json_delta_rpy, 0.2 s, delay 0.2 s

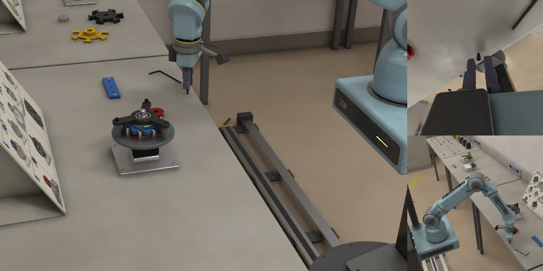R 512 -236 33, 0 0 -100, -50 -87 0, 15. Base. Camera 921 1213 743, -26 -83 -49, -96 29 2

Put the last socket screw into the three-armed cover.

{"arm": {"position": {"x": 0.1, "y": 0.0, "z": -2.8}}}
